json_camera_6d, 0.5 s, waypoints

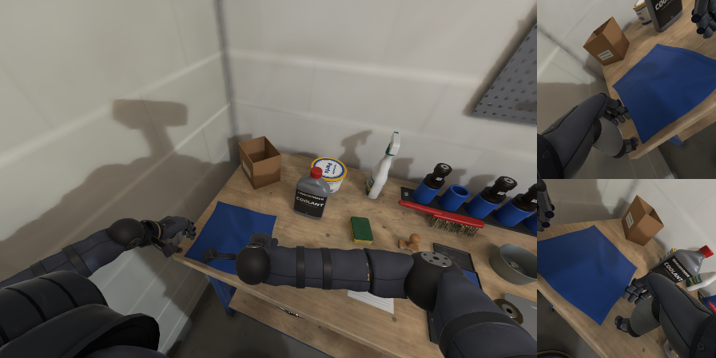R -32 236 633, 0 72 69, 13 -69 72, 35, tips 15 22 124, 21 72 125, 4 72 125, -12 73 122, -27 75 109. L -268 205 688, 0 72 70, -42 63 -65, 36, tips 15 -22 124, 21 -72 126, 4 -72 125, -12 -73 122, -27 -75 109. Camera 694, 0 -72 -70
{"right": {"position": [-0.032, 0.236, 0.633], "rotation": [-0.992, -0.091, 0.091, 0.128, -0.686, 0.716], "gripper": 0.035, "thumb": [0.015, 0.022, 0.124], "index": [0.021, 0.072, 0.125], "middle": [0.004, 0.072, 0.125], "ring": [-0.012, 0.073, 0.122], "little": [-0.027, 0.075, 0.109]}, "left": {"position": [-0.268, 0.205, 0.688], "rotation": [0.909, 0.289, -0.302, -0.417, 0.633, -0.652], "gripper": 0.036, "thumb": [0.015, -0.022, 0.124], "index": [0.021, -0.072, 0.126], "middle": [0.004, -0.072, 0.125], "ring": [-0.012, -0.073, 0.122], "little": [-0.027, -0.075, 0.109]}}

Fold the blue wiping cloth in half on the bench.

{"right": {"position": [-0.058, 0.253, 0.641], "rotation": [-0.993, -0.085, 0.084, 0.120, -0.693, 0.711], "gripper": 0.036, "thumb": [0.015, 0.021, 0.124], "index": [0.021, 0.072, 0.125], "middle": [0.004, 0.072, 0.125], "ring": [-0.012, 0.073, 0.122], "little": [-0.027, 0.075, 0.109]}, "left": {"position": [-0.268, 0.206, 0.689], "rotation": [0.909, 0.289, -0.302, -0.418, 0.633, -0.652], "gripper": 0.035, "thumb": [0.015, -0.022, 0.124], "index": [0.021, -0.072, 0.126], "middle": [0.004, -0.072, 0.125], "ring": [-0.012, -0.072, 0.122], "little": [-0.027, -0.074, 0.109]}}
